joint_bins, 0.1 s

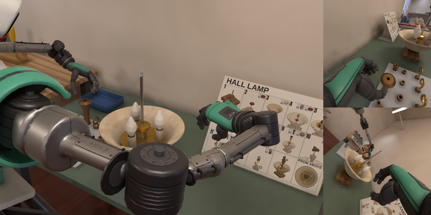R joints 83 83 -82 86 160 -69 -108, 490 -340 992, 34 47 -81, 0 87 50, 28, tips 15 25 124, 24 68 125, 6 69 125, -10 40 66, -21 39 60. L joints 79 57 -87 53 143 -71 -44, 544 337 858, -35 -50 -79, -82 57 0, 57, tips 15 -10 124, 21 -83 125, 4 -83 126, -12 -84 122, -28 -85 109. Torso joints 237. Base. Camera -200 -813 1504, 64 61 -47, 69 -72 1

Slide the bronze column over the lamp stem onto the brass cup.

128 128 128 128 128 128 128 76 128 128 128 128 128 128 128 128 128 128 128 128 128 128 128 128 128 128 128 128 128 128 185 128 134 129 129 122 129 129 123 129 128 140 124 129 134 128 128 128 128 128
